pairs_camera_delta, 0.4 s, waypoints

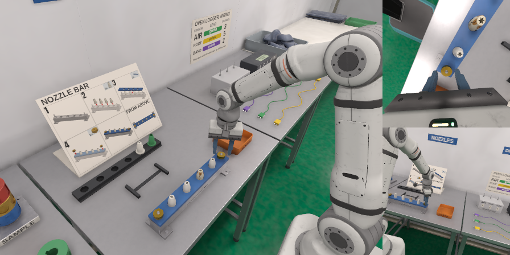R 112 85 916, -4 79 61, -100 -8 4, 42. Base. Camera 716, 4 -79 -61

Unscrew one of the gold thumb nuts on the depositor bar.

position x=-2 y=+15 z=+11 rotation rx=+0.5 ry=+0.1 rz=+0.0 | base forward=+0 left=+0 turn_left=+0.0
